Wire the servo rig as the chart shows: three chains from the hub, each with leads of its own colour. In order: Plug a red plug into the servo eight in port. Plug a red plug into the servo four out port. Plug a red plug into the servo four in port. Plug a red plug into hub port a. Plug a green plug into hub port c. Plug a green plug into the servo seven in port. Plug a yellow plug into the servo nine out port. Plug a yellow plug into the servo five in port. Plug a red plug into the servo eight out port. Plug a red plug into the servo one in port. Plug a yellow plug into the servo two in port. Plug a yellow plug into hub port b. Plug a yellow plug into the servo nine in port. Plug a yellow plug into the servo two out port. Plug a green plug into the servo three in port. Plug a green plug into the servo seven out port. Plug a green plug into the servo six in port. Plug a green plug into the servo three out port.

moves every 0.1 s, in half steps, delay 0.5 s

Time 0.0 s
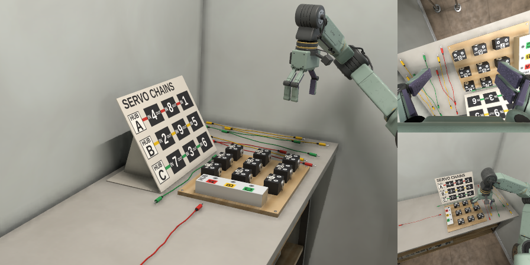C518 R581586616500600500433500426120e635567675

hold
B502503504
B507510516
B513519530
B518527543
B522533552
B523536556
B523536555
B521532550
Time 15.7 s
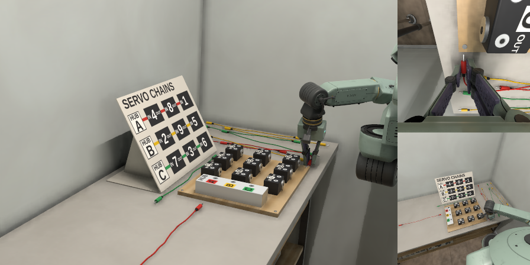C518 R599644638511596524409500542010e677590655

R497500495498500501500
R497496495496500502500
R497492495493500503500
R497490493491500504500
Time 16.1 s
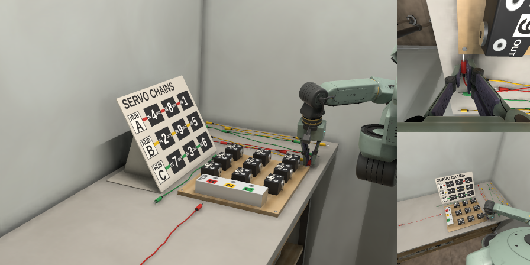C518 R598644637511597524409500542010e676590655

R498490490491498504500
R497490488491498504500
R495492489491500504500
R495494489491500504500
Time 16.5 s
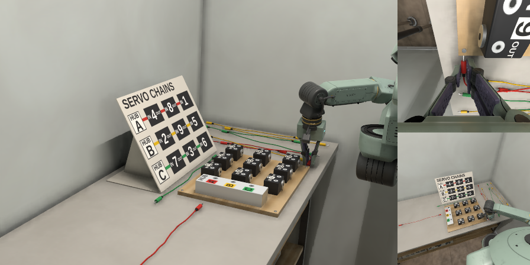C518 R598644637510597522409500542010e676590656

R495496489491500504500
R495498489491500504500
hold
hold
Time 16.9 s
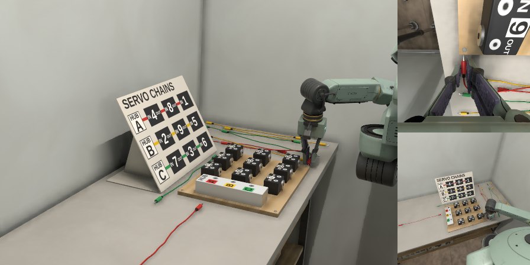C518 R598642636508598518409500542011e677592656

hold
hold
R497498493493498503500
R496496491491498504500
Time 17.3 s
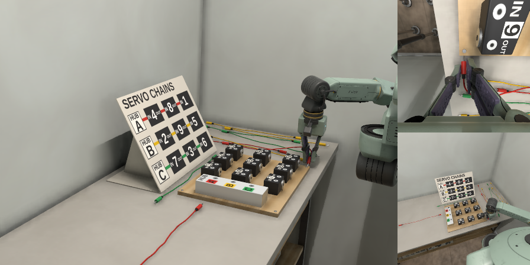C518 R597641636506599514409500542011e678593656

R495496489491500504500
R494496487489500505500
R495496489489500505500
R496496491491500504500
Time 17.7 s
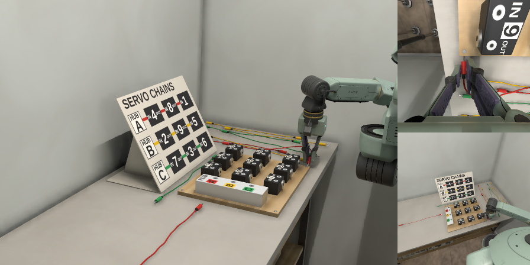C518 R597641635505599512409500542011e678594656

R496498491491500504500
R494498492491500504500
R495500494493500503500
R497500493495500503500
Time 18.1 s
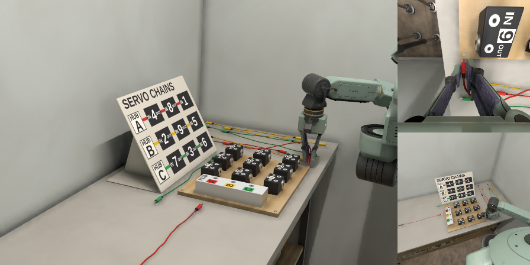C518 R596640633503600506409500542010e679596657

hold
hold
hold
R500498500
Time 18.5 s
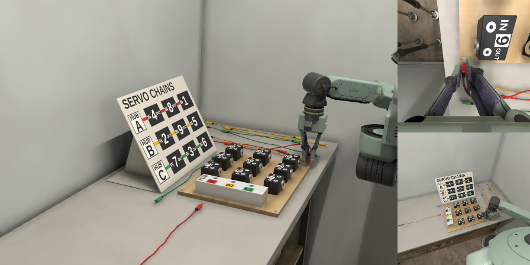C518 R596639632501600502409500542010e680598657

R502494504
R502494504e492520512
Re482538524
Re478544528
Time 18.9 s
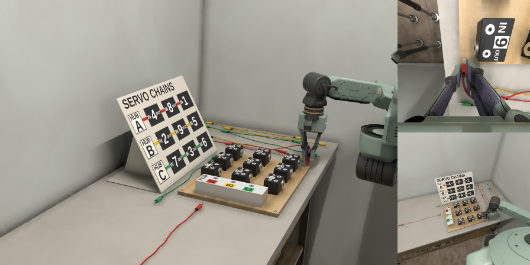C518 R595639632500600500409500542010e680599657

R500492500500500500495
R500478500500500500495e503478492
R498470501499500498495e513448476
R496466502e510450478
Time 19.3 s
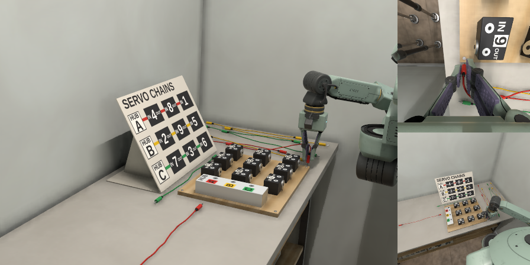C518 R596638632500600500409500542010e679600658

R494464501502500499500
R489462496506500495500
R482462484511500491500e452452505
R472462473512500488500e422460518
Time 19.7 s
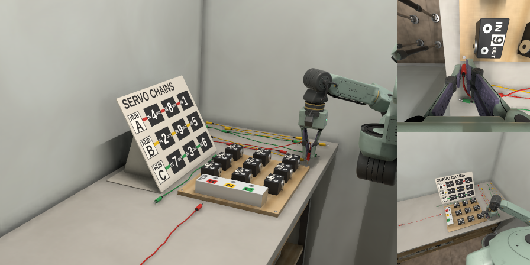C518 R596635632500600500409500542009e677603661

R466466465512500488500e402474527
R464478459510500489500e395484526
R462488456507500492500e406484517
R463498453
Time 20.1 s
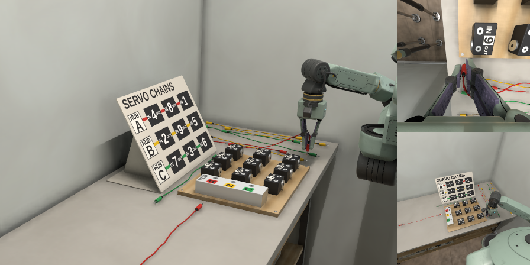C518 R594627632503600503409501542009e676593658

R464502450e437480498
R463500449
R461500450
R466502450
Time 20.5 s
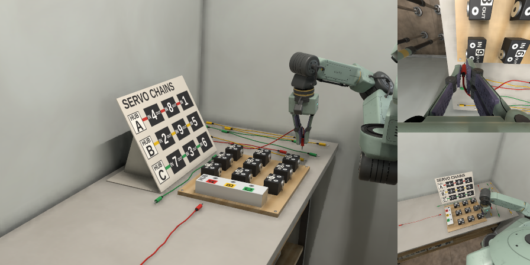C518 R586621623511599511409505542009e656587662

R472504453e447486491
R476502458e440504499
R481504463e446508498
R484508465e454508497
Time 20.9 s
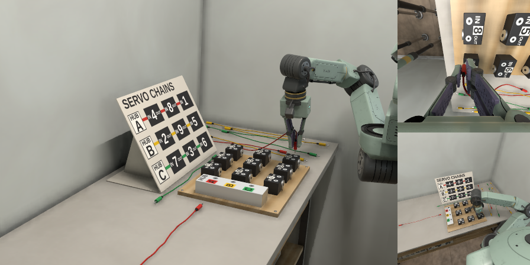C518 R578621613512599512409506542009e641581662

R486512469e452516500
R487516473e455518503
R491516480
R496508491
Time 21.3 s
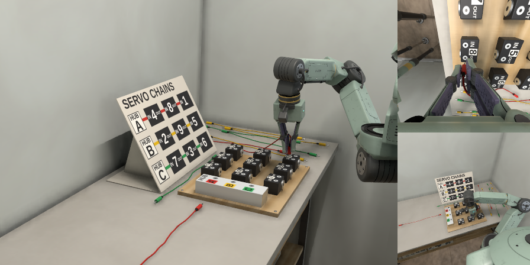C518 R572621602512599512409506542009e625578659

hold
hold
hold
hold
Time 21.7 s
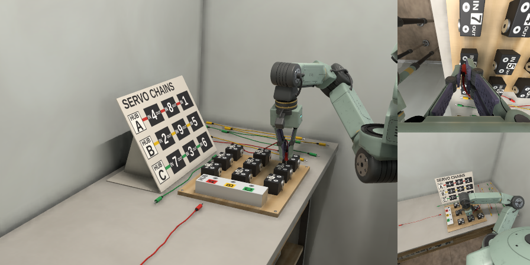C518 R569625596512599512409506542009e616580659

R500502500
R497506499
R499508498
R500508500
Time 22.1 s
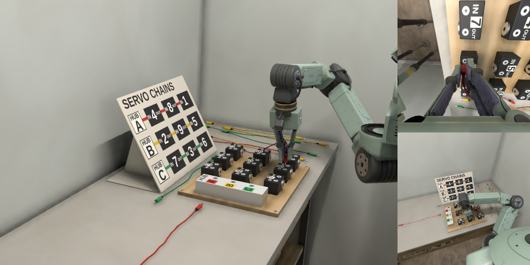C518 R569625596512599512409506542009e616580659

R500508500
R500508500
R500508500
R500506500
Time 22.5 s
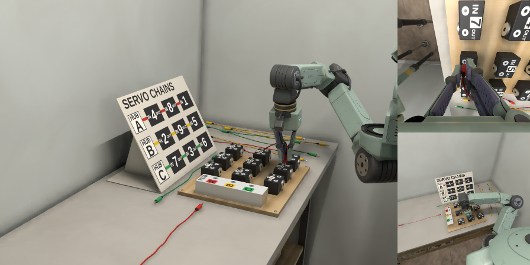C518 R569626596512599512409506542009e616581659

R500504500
hold
hold
hold
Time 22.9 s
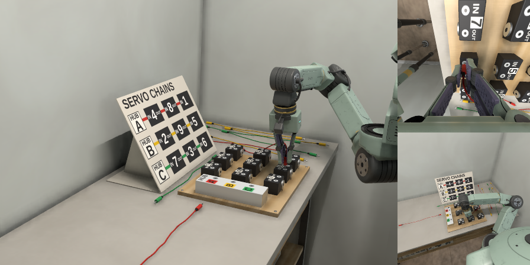C518 R569628596512599512409506542009e616581659

hold
hold
R499506498
R499510498
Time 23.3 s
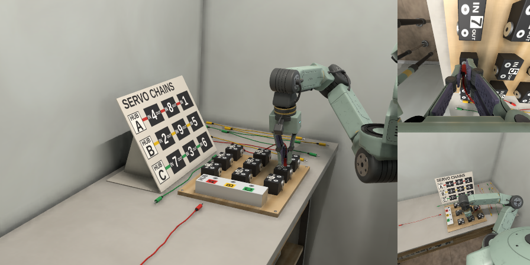C518 R569628596512599512409506542009e616581659

R499512498
R499514498
R497514499
R497516499
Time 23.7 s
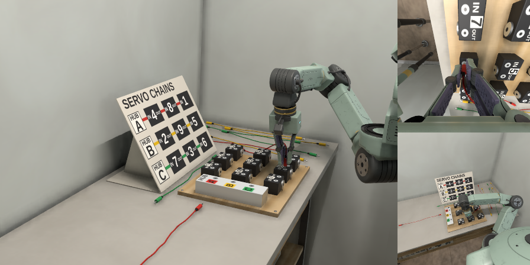C518 R569628596512599512409506542009e616581659

hold
hold
hold
R499510498
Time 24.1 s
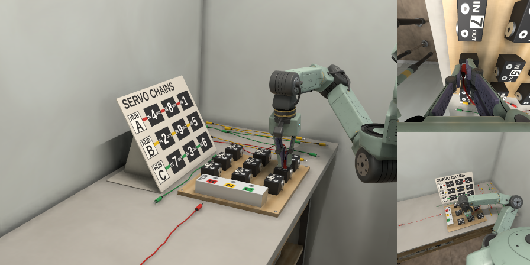C518 R569630596512599512409506542009e616582660

R499512498
hold
hold
R499504498
R499496498
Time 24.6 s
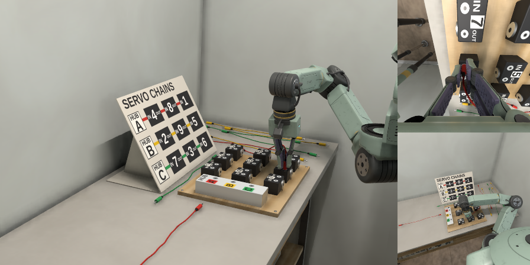C518 R569631596512599512409506542009e615582660

R499494498
hold
hold
hold
R499492498
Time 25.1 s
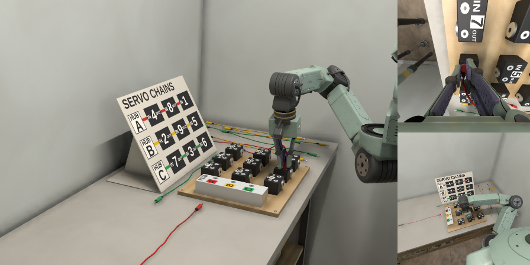C518 R569631596512599512409506542009e615582660

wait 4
R499492498
hold
hold
hold
R499500498
R499504498
hold
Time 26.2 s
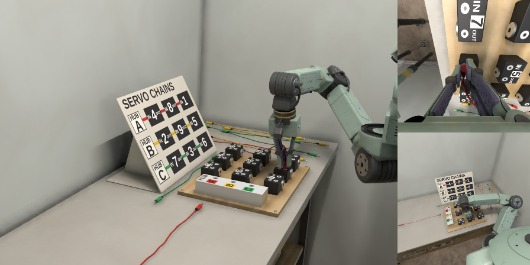C518 R569630596512599512409506542009e616582660

R499502498
hold
hold
R499500498498500501514
R499500498498500501513
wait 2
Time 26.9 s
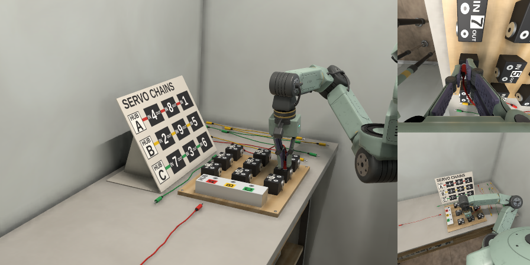C518 R569630596512599512409506542009e615582660

R500500500
hold
hold
hold
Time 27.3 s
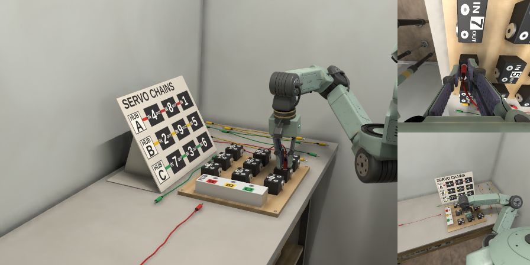C518 R569630595512599512409506542023e615582660

R499486498
R499472498
R499460498
R497454499
R498446501497506503500
R499446503493512510504
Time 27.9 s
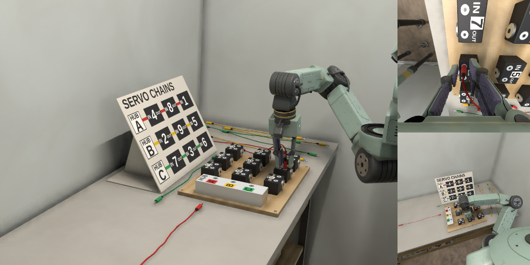C518 R568629595511599511409506542022e616582660

R497450508490516511500
R495456513488518512500
R494462516490516511500
R498470514491514509500
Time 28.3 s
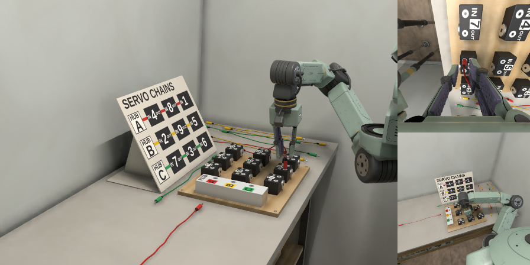C518 R568619595510599510410505543022e617579658

R499484507495508504500
R499494503
R500500500500500500503
hold
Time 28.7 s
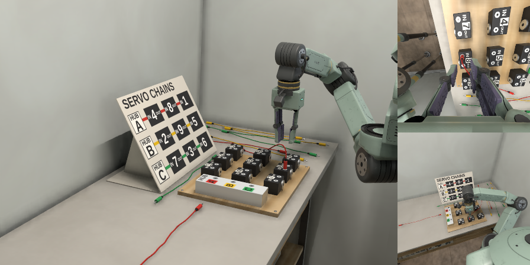C518 R567609598502600502416501554026e623579660

hold
R500500500500500500495
hold
hold
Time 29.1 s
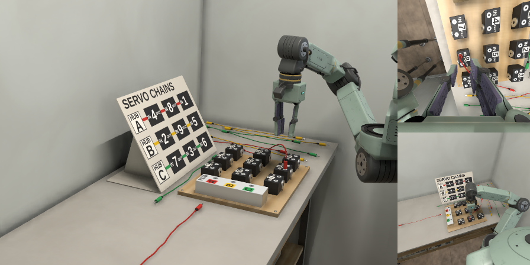C518 R567607599500600499418500557027e625579660

R499512494505494496500
R501526488507488492500
R504538485510484489500
R504544485512484488500
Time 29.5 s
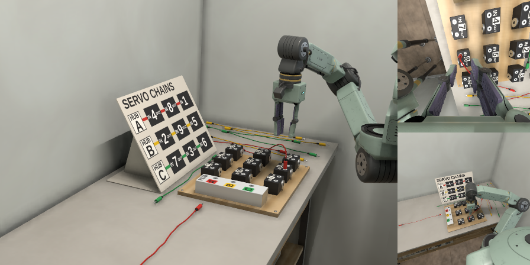C518 R567607599500600499418500557025e625580660

R503550488512484488503
R501552493508486490500
R502552499504492494496
R503550501502496499500
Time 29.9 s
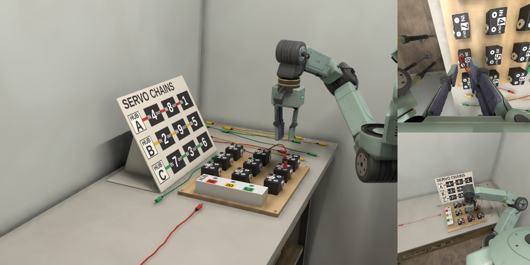C518 R568612597505600504414502551025e621579659

R503542501e506510508
R503534503
R501520502
hold
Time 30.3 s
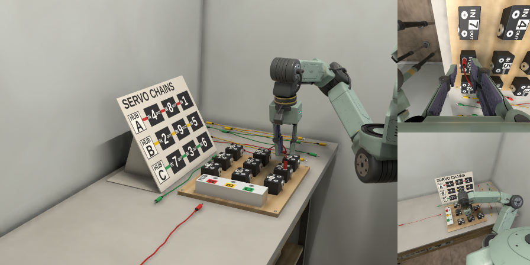C518 R568622595512599511410506542028e615579658

hold
hold
R500500500500500500478
hold
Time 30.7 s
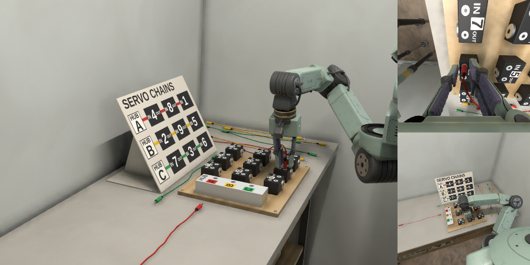C518 R569631595511599512409505542022e615582659

hold
hold
hold
hold
hold
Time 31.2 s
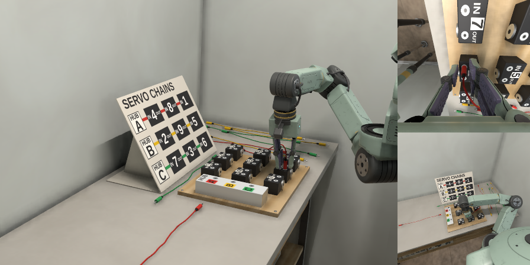C518 R569631595511599512409505542019e615582660

hold
hold
hold
R502502499
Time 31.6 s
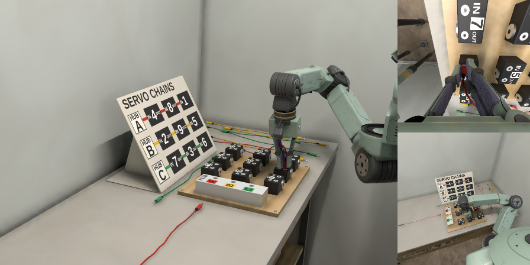C518 R568631595511599512409505542010e615582660

R500506500
R500510500
R502512499
R502512499
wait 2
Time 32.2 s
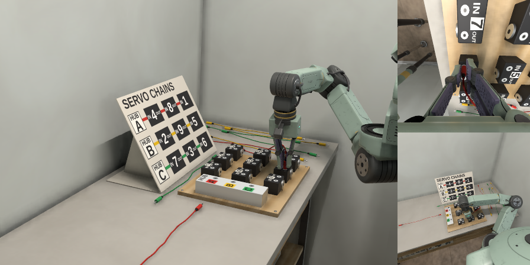C518 R568631595511599512409505542010e615582660

R503506501
R502502499497500499514
R502500499499500498512
hold
hold
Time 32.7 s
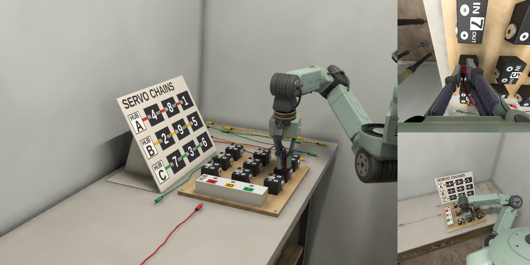C518 R568631595511599513409504542010e615582660

hold
hold
R498480501
R496460502
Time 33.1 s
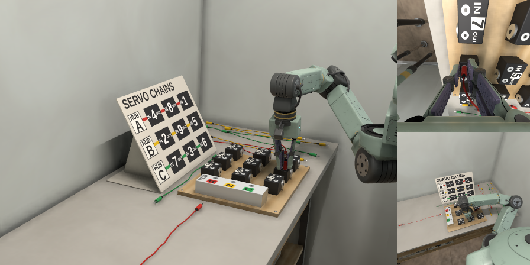C518 R569631595511599512409505542020e615582660

R497454499
R497458499500502500500
R497460499496506502500
R498462501495510504500
R498464505494514507500
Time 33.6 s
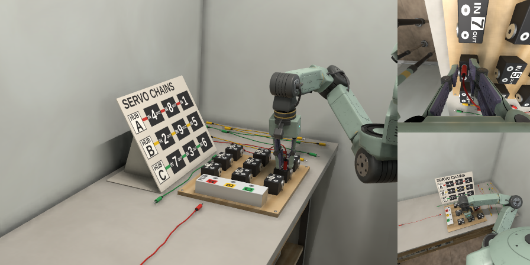C518 R568630595511599512409505542022e615582659

R497466508493518510500
R494468511492520510500
R493472514492522510500
R492478517493524508500
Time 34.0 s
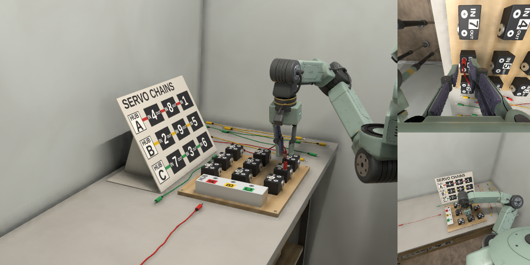C518 R568619595510599510411505544022e617578658

R491486519494524507500
R492494521495526504500
R490498527499530503500
R488500532500530500500
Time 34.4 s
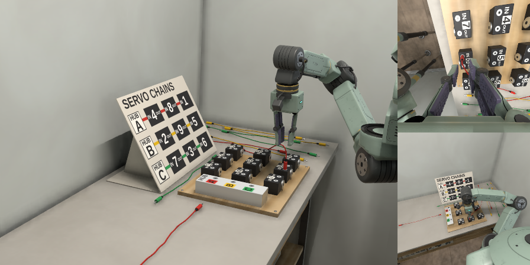C518 R567611597504600504417501556022e623578659

R488500536500530500500e512504503
R489502543500534500500e505516511
R489502549502534499500
R487500554502534499500
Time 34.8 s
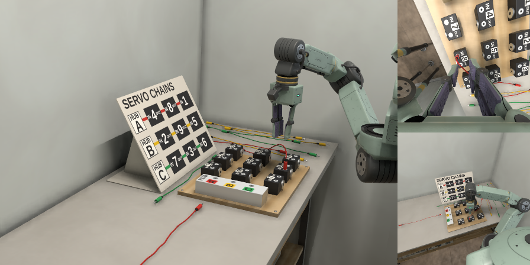C518 R565609601500600499428501569022e627578659

R485500558500536500500
R485500562501538502500
R485500564503538501500
R487500568502538499500e511508504
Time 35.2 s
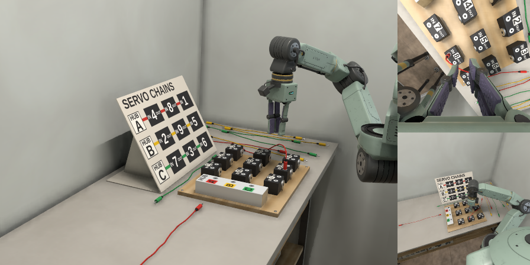C518 R563609609500600499447501585022e631579660

R487500568500538500500e498526514
R487502563500536500500
R486504561502538499500
R486502555503536501500
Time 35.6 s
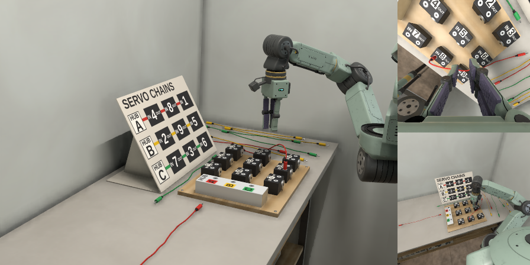C518 R560609621500600499471501596022e635579661

R485502553501536502500
R486504551500536500500
R487506548502534499500
R486510551503532501500
